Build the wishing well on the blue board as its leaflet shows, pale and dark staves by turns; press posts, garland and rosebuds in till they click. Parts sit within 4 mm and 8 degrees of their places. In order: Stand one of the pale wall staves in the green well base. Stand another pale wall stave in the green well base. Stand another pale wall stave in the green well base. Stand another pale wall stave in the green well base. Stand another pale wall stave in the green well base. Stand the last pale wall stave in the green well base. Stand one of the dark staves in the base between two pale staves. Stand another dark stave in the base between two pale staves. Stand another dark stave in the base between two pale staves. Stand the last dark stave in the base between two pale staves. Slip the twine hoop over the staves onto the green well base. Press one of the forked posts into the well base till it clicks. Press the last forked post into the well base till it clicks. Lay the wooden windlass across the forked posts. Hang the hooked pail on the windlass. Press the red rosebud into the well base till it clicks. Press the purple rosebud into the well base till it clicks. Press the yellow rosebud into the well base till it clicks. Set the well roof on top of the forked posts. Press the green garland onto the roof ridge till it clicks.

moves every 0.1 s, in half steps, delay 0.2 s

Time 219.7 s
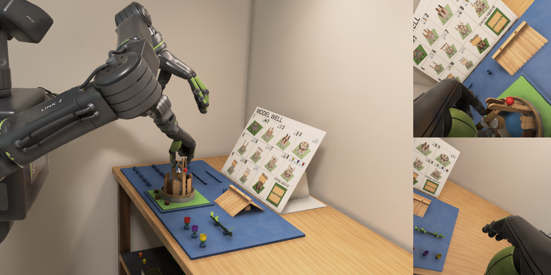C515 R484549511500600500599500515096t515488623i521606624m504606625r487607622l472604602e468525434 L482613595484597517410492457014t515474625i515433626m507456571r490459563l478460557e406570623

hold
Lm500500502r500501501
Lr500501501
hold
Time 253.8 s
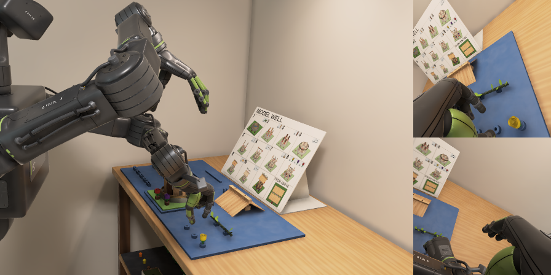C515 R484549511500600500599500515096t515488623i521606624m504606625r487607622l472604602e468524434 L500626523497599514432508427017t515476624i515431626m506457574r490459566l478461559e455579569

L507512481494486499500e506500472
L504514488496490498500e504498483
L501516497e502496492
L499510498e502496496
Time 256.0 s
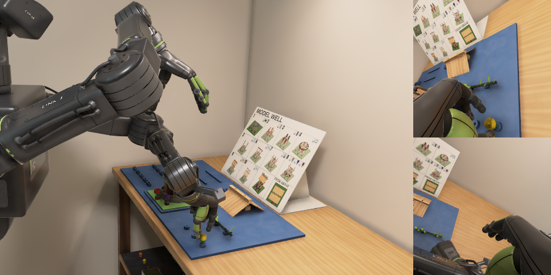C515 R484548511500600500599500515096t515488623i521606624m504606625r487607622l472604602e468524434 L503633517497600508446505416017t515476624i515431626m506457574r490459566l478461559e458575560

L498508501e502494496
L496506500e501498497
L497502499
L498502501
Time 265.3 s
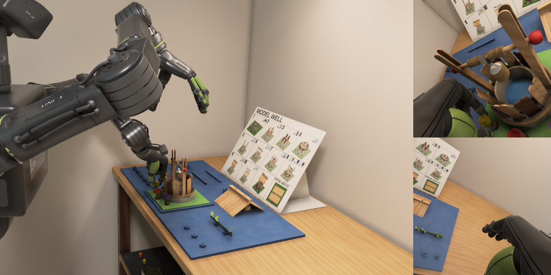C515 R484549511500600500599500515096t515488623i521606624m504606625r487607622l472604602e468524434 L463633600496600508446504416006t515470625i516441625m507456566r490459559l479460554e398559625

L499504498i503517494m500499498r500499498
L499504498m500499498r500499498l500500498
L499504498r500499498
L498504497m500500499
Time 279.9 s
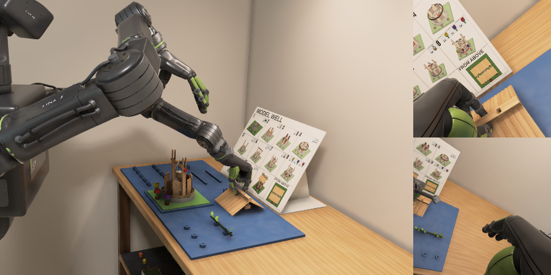C515 R484549511500600500599500515096t515488623i521606624m504606625r487607622l472604602e468524434 L532630585505600502410505456001t515465624i516443625m507456568r490460560l479461554e439561602

L499488498e502488496
Lm500499498r499499499l500499499e504490495
hold
L498496497
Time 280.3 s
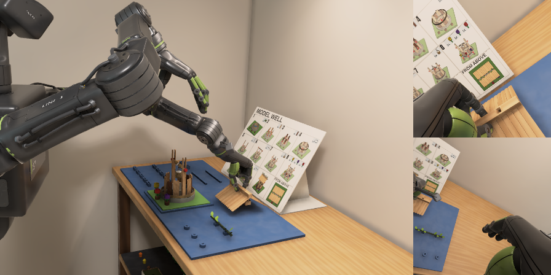C515 R484549511500600500599500515096t515488623i521606624m504606625r487607622l472604602e468524434 L532627585505600502410505457001t515465624i516442625m507456565r491459557l479460552e438559603

Lm500500499r500499499l500499500
hold
L498494497
L498490497
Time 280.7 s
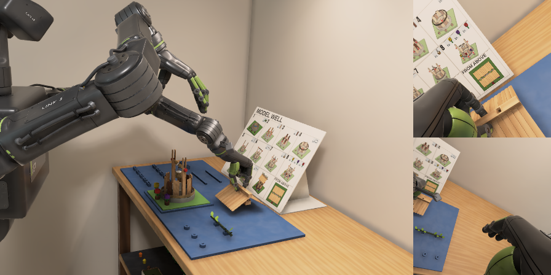C515 R484548511500600500599500515096t515488623i521606624m504606625r487607622l472604602e468524434 L532627585505600502410505457001t515465624i516442625m507455563r490458556l478459551e439559602

L496480498
L496472498
L496462498
L496454498
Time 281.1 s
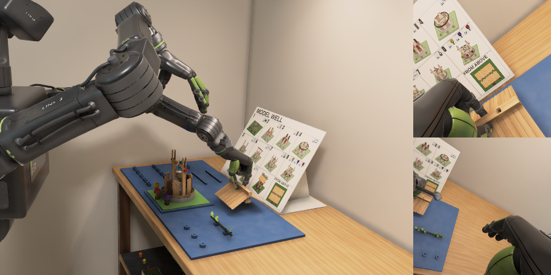C515 R484549511500600500599500515096t515488623i521606624m504606625r487607622l472604602e468524434 L531625585505600502410505457001t515465624i516442625m507455563r490458556l478459551e438558603

L494446499
L490438499
L484434501
L478434502498498501500
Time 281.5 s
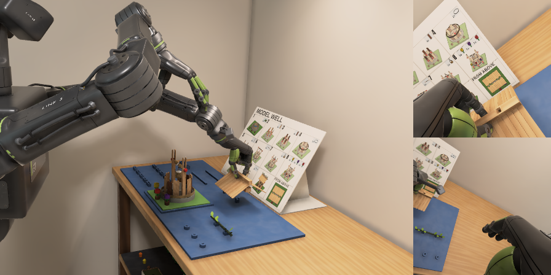C515 R484549511500600500599500515096t515488623i521606624m504606625r487607622l472604602e468524434 L531615585505600502410505457001t515465624i516442625m507455563r490458556l478459551e437554604

L470438505499498503500e480468513
L467438505
L464440507499498503500
L461444506
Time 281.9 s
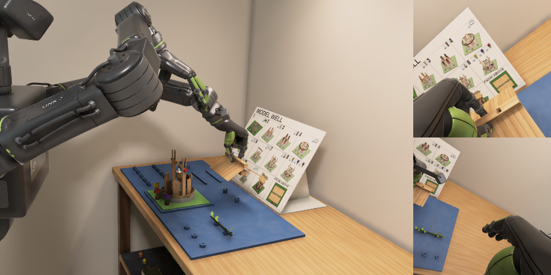C515 R484549511500600500599500515096t515488623i521606624m504606625r487607622l472604602e468524434 L527603586504600502410505456001t515465624i516442625m507455563r490458556l478459551e432548607

L457448507
L448458508500498500500
L439472509
L434486509e449496528
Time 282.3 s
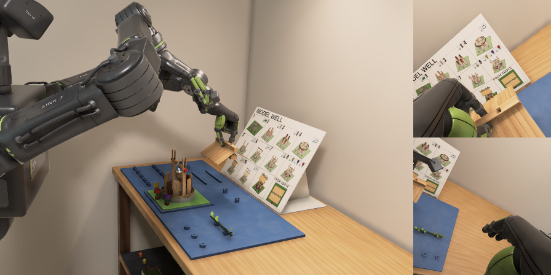C515 R484549511500600500599500515096t515488623i521606624m504606625r487607622l472604602e468524434 L517590588503600502411504455001t515465624i516442625m507455563r490458556l478459551e425543611

L432496508
L432498508
L434498509
L439498509
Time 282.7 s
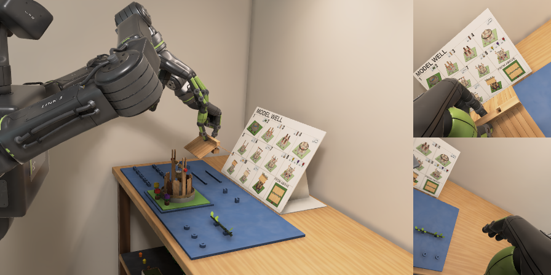C515 R484549511500600500599500515096t515488623i521606624m504606625r487607622l472604602e468524434 L503588591504600501411504454001t515465624i516442625m507455563r490458556l478459551e414543618

L445502507
L449504506
L456506505
L463510502
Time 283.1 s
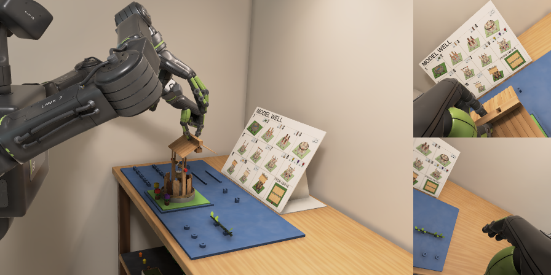C515 R484549511500600500599500515096t515488623i521606624m504606625r487607622l472604602e468524434 L490589593504600501411504454001t515465624i516442625m507455563r490458556l478459551e403546623

L471512502
L475510502
L482506502
L488504500
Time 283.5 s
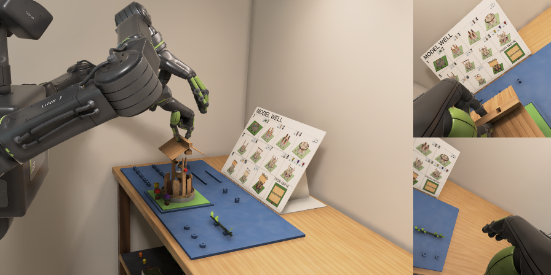C515 R484549511500600500599500515096t515488623i521606624m504606625r487607622l472604602e468524434 L483591595503600501411504454001t515465624i516442625m507455563r490458556l478459551e395550625

L492502498
hold
hold
L499496498
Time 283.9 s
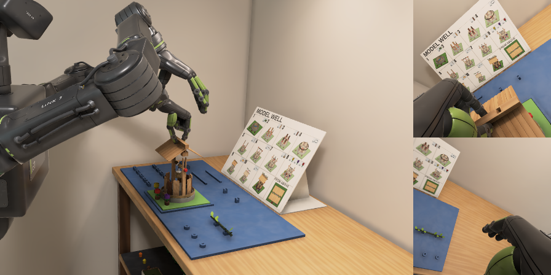C515 R484549511500600500599500515096t515488623i521606624m504606625r487607622l472604602e468524434 L481593595503600501411503454001t515465624i516442625m507455563r490458556l478459551e393551626

hold
L499498498
L498500497
L498504497
L500506496502502499500
L499506498
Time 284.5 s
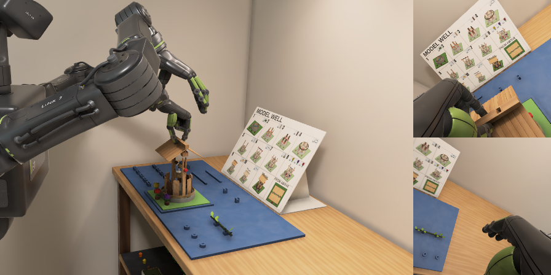C515 R484549511500600500599500515096t515488623i521606624m504606625r487607622l472604602e468524434 L481593595503600501411503454001t515465624i516442625m507455563r490458556l478459551e393551626

L499506498
L498506497
L498506497
L499506498
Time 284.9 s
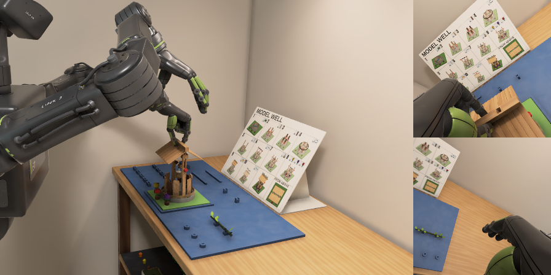C515 R484549511500600500599500515096t515488623i521606624m504606625r487607622l472604602e468524434 L481595595504600502411504455001t515465624i516442625m507455563r490458556l478459551e393552626

L499504498
hold
hold
L496500498
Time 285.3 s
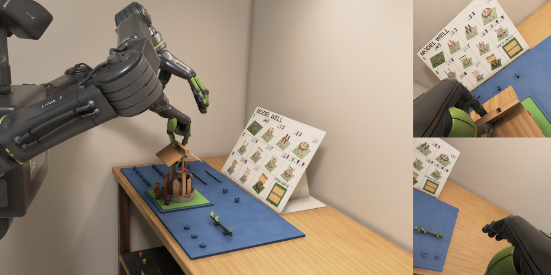C515 R484549511500600500599500515096t515488623i521606624m504606625r487607622l472604602e468524434 L481597595503600502411504455001t515465624i516442625m507455563r490458556l478459551e393552626

L496502498
L498504497
L499506498
L499506498
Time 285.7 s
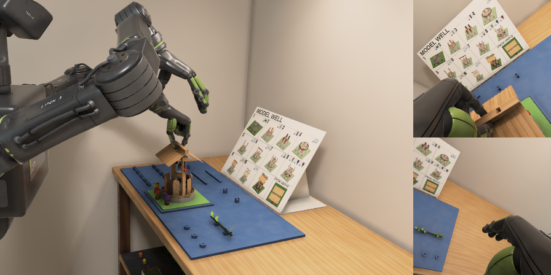C515 R484549511500600500599500515096t515488623i521606624m504606625r487607622l472604602e468524434 L481597595504600502411504455001t515465624i516442625m507455563r490458556l478459551e392552626

L496506498
hold
hold
hold
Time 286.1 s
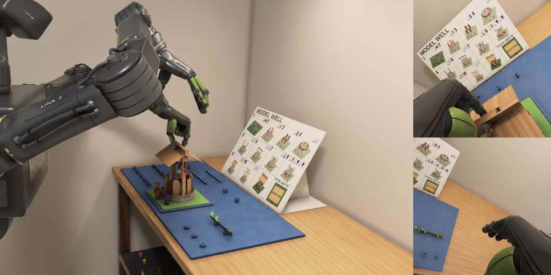C515 R484549511500600500599500515096t515488623i521606624m504606625r487607622l472604602e468524434 L481597595504600502411505455001t515465624i516442625m507455563r490458556l478459551e393553626

L499502498
Lt501495498i501506498r500499500
Lt500498499i500502499r500499500
L496500498t500501500i500499500r500501500
Lt500503500i500496500r500501500
Lt500505500i499495500
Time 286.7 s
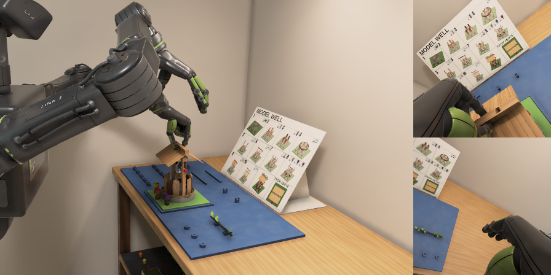C515 R484549511500600500599500515096t515488623i521606624m504606625r487607622l472604602e468524434 L481598595504600502411504455001t515465624i516442625m507455563r490457556l478459551e393553626

Lt500508500i499491500m500501505r500501502l500501501
L498498497i499493500m500501504r500501506l500502505
Li500496500m500501508l500501504
hold
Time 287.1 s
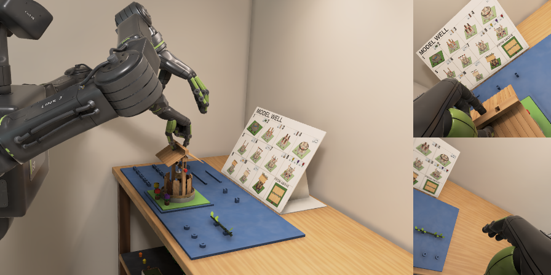C515 R484549511500600500599500515096t515488623i521606624m504606625r487607622l472604602e468524434 L481598595504600502411504455009t515471624i515436625m507456564r490459557l478459552e392553626

Lm499499504r500500502l501500502
Lm499500502r500500502
Lm500500502r500500502l500500502
Lm500500502r500500502l500500502
L499496498r500500502
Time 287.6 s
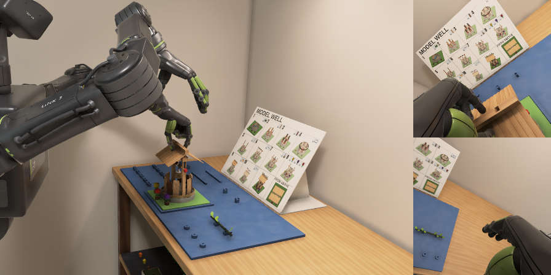C515 R484549511500600500599500515096t515488623i521606624m504606625r487607622l472604602e468524434 L481598595504600502411504455015t515474624i515432625m506457572r490459564l479460557e393553626

L499490498m500500501l500501502
L500480496m500500501
L500468493e503484498
L504460488
L515468469
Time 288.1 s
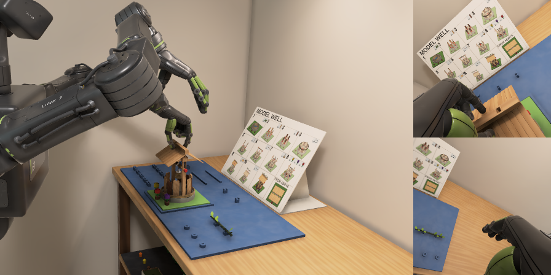C515 R484549511500600500599500515096t515488623i521606624m504606625r487607622l472604602e468524434 L481597595503600502411504455015t515475624i515432625m506457574r490459566l478461559e393552626

L528480448
L536490438500502500500
L538496437
L539498435501502497500e564474470
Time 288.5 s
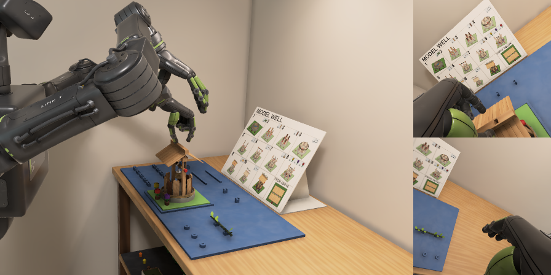C515 R484549511500600500599500515096t515488623i521606624m504606625r487607622l472604602e468524434 L484590589504600502411504455015t515475624i515432625m506457574r490459566l478461560e399547624

L539500435
L539500435
L538506437
L534524442
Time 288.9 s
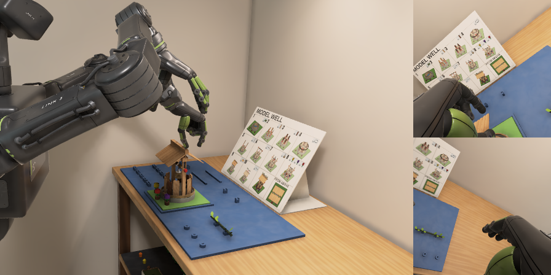C515 R484549511500600500599500515096t515488623i521606624m504606625r487607622l472604602e468524434 L493590575504600502410505456015t515475624i515432625m506457574r490459566l478461560e414542618

L531540449
L528550455t500495499i500504499m500500499r500500499l501499499e549512469
L526556459t500501500i500499500m500499500r500501500l501500500e544516469
L526556459t500497500i500503500m500500499l500500499e543522467
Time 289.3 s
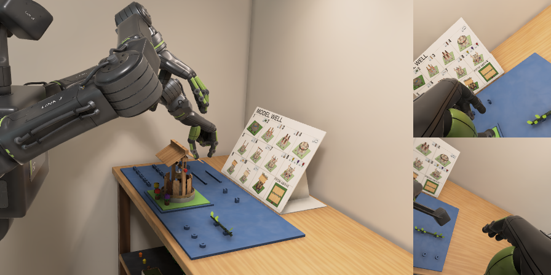C515 R484549511500600500599500515096t515488623i521606624m504606625r487607622l472604602e468524434 L501596563504600502410505456015t515475624i515432625m506457574r490459566l478461560e427542610

L525556458t500502501i500498501m500500501r500500501l500500501e543526467
L526556459t500497500i500503500m500500499r500500499l500500499e542526466
L524556460t500501500i499500500m500500501r499500500l500500501e539528465
L522558464e535532466
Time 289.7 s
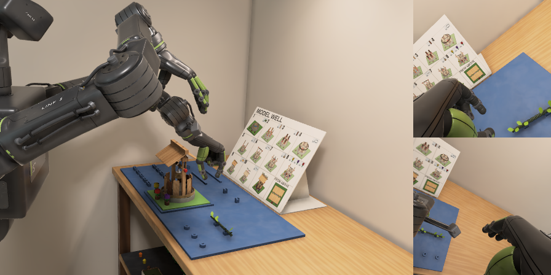C515 R484549511500600500599500515096t515488623i521606624m504606625r487607622l472604602e468524434 L508608554504600502410505456012t515473624i515433625m506457573r490460566l479461559e437546602

L520554468t500501500r500500501e530532469
L514548474e523530473
L510542479e517526479
L506536484l500500499e516524480
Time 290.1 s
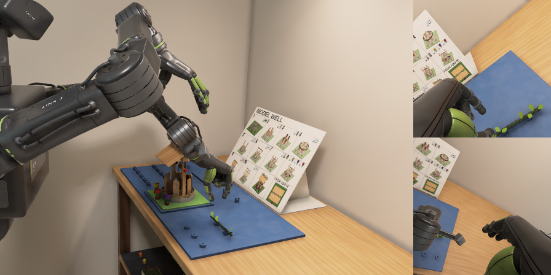C515 R484549511500600500599500515096t515488623i521606624m504606625r487607622l472604602e468524434 L513621546504600502410505456013t515473624i515433625m506457574r490460566l479461560e444553595

L507524486
L503520491
L500510493
L498502497
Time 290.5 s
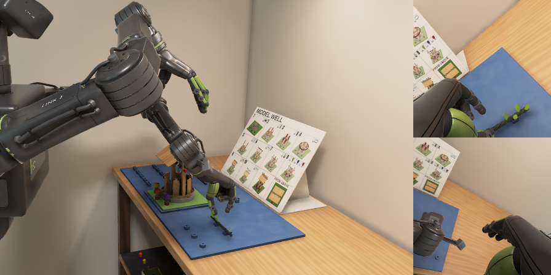C515 R484549511500600500599500515096t515488623i521606624m504606625r487607622l472604602e468524434 L515630543504600502410505456013t515473624i515433625m506457574r490460566l478461560e448557590

hold
hold
hold
hold
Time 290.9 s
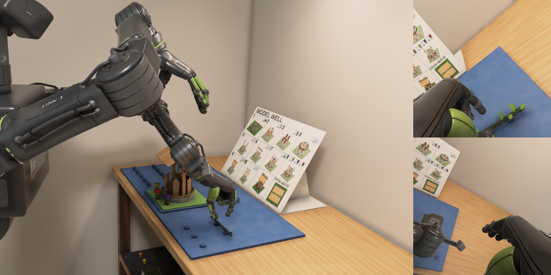C515 R484549511500600500599500515096t515488623i521606624m504606625r487607622l472604602e468524434 L516631542505600502410505456013t515473624i515433625m506457574r490460566l478461559e448559590

L500498500
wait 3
L497500499t501497499i501504499r500500499
L497504499t501494499i501507499m500500497r500500497l501499498
L497512499500502500500t500499500i500502500m500499500r500500499l501500500
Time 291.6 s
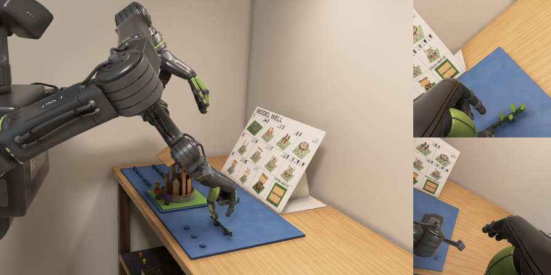C515 R484549511500600500599500515096t515488623i521606624m504606625r487607622l472604602e468524434 L516632542505600502410505456013t515473624i515433625m506457574r490460566l478461559e448559590

L497516499t500496499i500504499m500500498r500500499l500500499
L497518499t500501500i499500500m500500502r500500501l500500501
L497518499t500503501i500498501r500500501l500500501
L497516499t500499500i500501500m500500501r500499500l500500501
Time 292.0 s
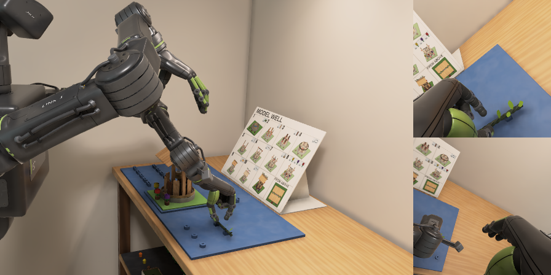C515 R484549511500600500599500515096t515488623i521606624m504606625r487607622l472604602e468524434 L516635542504600502410505457006t515469623i515438624m507456573r490460565l479461558e448560590

L497512499t500502501i500499500r500500501
L497508499t500500501
L499504498
L499502498
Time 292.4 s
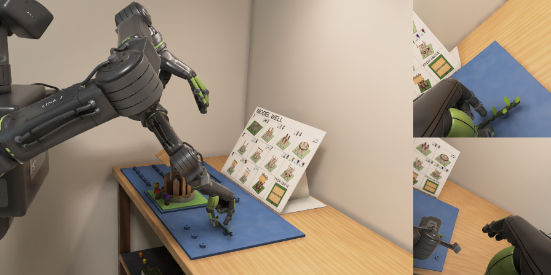C515 R484549511500600500599500515096t515488623i521606624m504606625r487607622l472604602e468524434 L515638542504600502410505457008t515470624i515438625m507457574r490460566l479461559e449563589

hold
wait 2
L499496498t500496499i500501500
L499494498t500493498i500503499m500500498r500499498l500500498
Lt500494500i500503501m500500501r500499500l501500500
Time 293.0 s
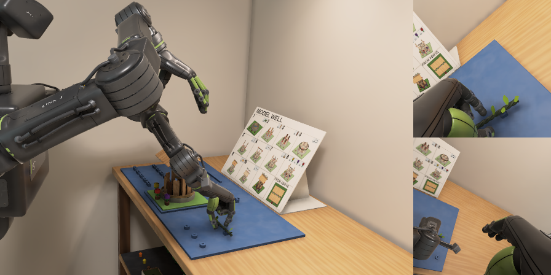C515 R484549511500600500599500515096t515488623i521606624m504606625r487607622l472604602e468524434 L515639542505600502410505457009t515471625i515437625m507457574r490460566l479461559e449563589

Lr500500501l500500501
Li500503501
Lt500496500i501506500
Lt500495500i501507500
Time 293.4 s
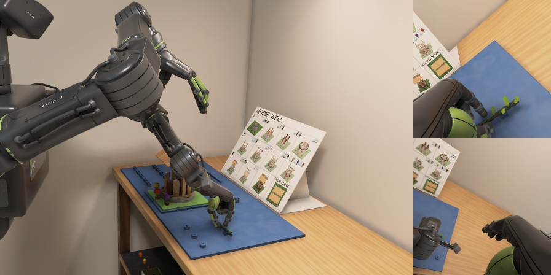C515 R484549511500600500599500515096t515488623i521606624m504606625r487607622l472604602e468524434 L515639542505600502410505457001t515464624i515439626m507457574r490459566l479461559e449563589

Lt500495500i501507500
Lt500497499i501505498m500500499r500500499l501500499
Lt500494497i501507496m500500497r500500497l501500497
Li501505497
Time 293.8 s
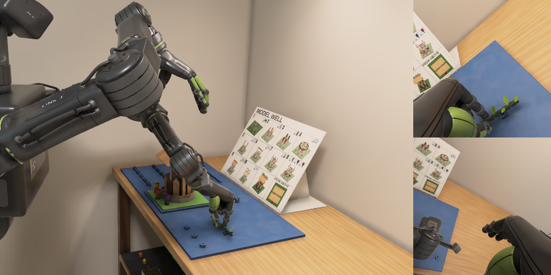C515 R484549511500600500599500515096t515488623i521606624m504606625r487607622l472604602e468524434 L516639542505600502410505457000t515462625i516443627m507457575r490460567l478461560e449563589

Lm500500497r500500497l500500497
Lm500500497r500500497l500500498
hold
Lm500500497r500499497l500499498
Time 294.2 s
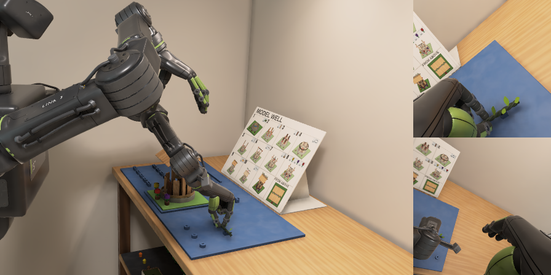C515 R484549511500600500599500515096t515488623i521606624m504606625r487607622l472604602e468524434 L515639542504600502410505457000t515462624i516444625m507457572r490460563l479461557e449563589

L499494498
L497490499
L497486499t501494498m500499498r500499499
L498484501e502488499
